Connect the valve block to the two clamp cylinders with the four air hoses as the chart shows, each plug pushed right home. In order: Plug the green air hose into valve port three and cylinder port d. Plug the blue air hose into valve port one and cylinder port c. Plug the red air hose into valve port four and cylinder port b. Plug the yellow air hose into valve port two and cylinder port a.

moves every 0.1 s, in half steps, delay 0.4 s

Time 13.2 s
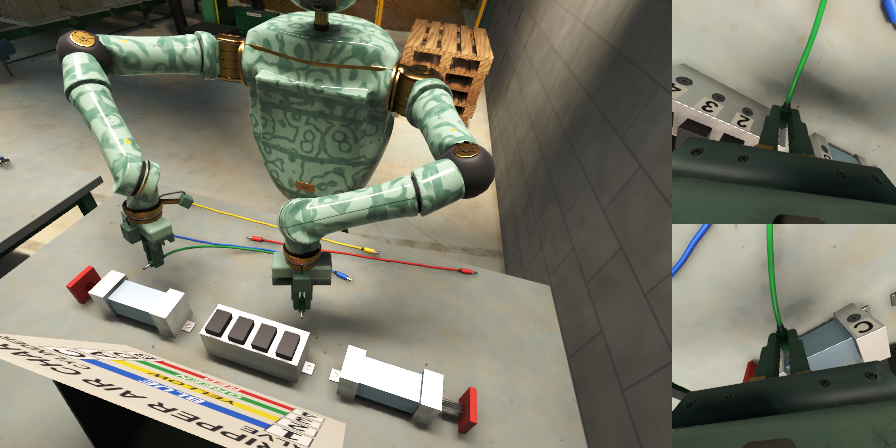C543 R408653373493599489583500445012e377563432 L491653348500599487600500500013e558576367

R486530504498478501500 L472530509499522503500
R493518504501484502500 L489518505498516501500
L497508502
R500500500500498500500
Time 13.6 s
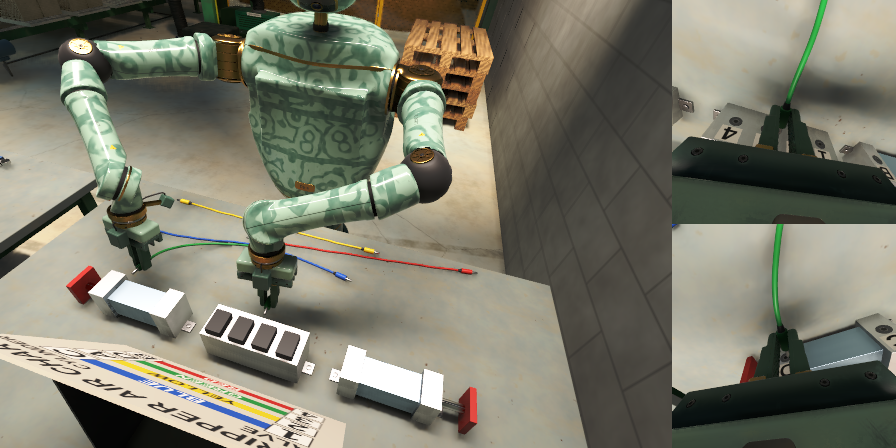C543 R400661375495599487593500464012e374568437 L475661352497599487598500479013e544581368

hold
hold
hold
hold
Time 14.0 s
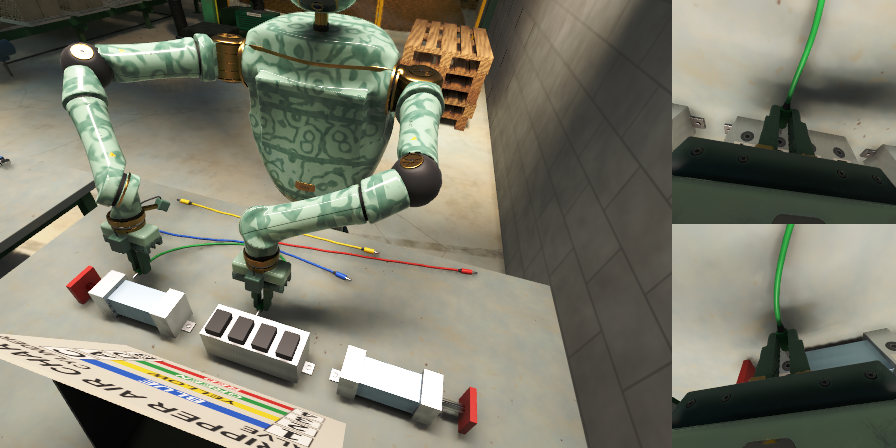C543 R399663375496599487596500471012e374569437 L473663353496599486596500472013e543583369

L503498501
hold
hold
L500498500
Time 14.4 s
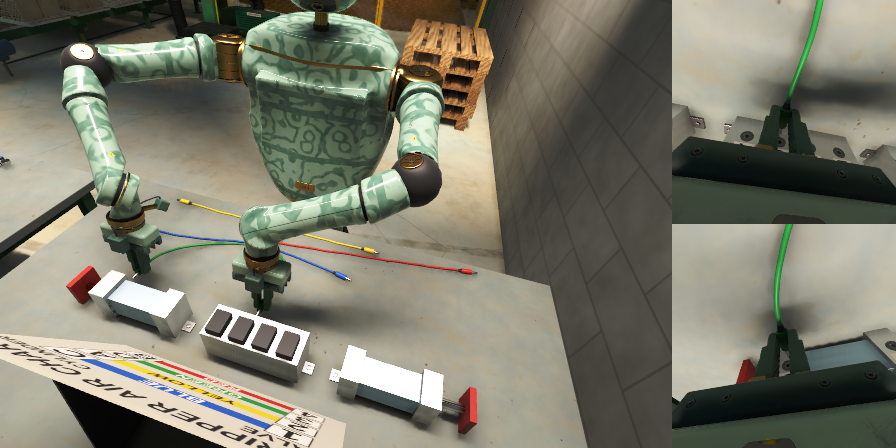C543 R399663375496599487596500471012e374569437 L474663352496599486596500472013e543583369

hold
hold
R495498496 L501498494
R489496490 L500498486
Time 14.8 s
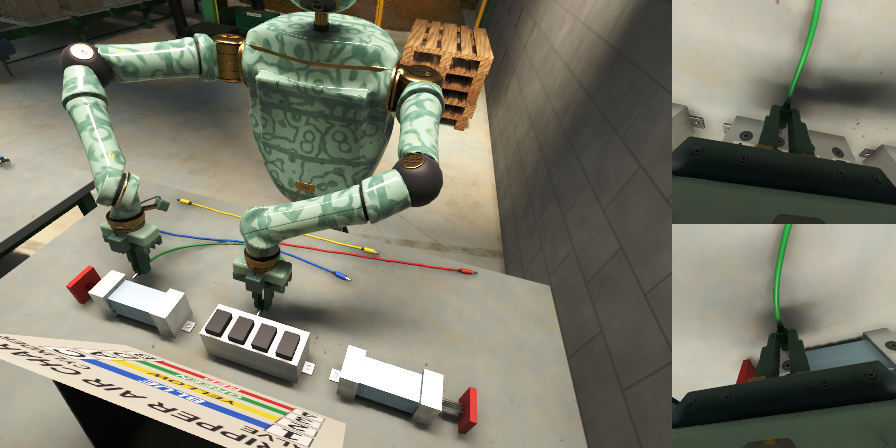C543 R399663375496599487596500471012e374569437 L474663352496599486596500472013e543582368

R490498488 L500500481
R493498486 L498500482
R495498484 L497500485
R497498488 L497498488
R496500486498500501500 L496500486
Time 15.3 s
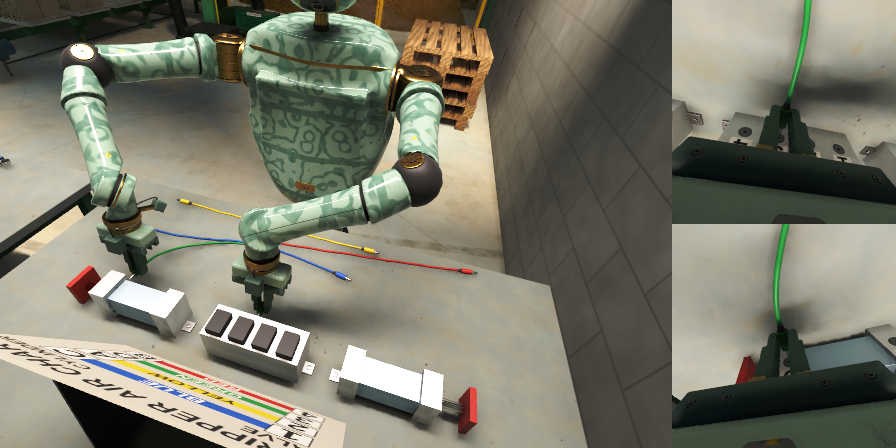C543 R397663373496599487596500471012e374570436 L474663350496599486596500472013e543582369

R495502482 L494500483
R492502474496500501500 L492500477498500501500
R490502471 L492500469497500502500
R490500471 L490500471
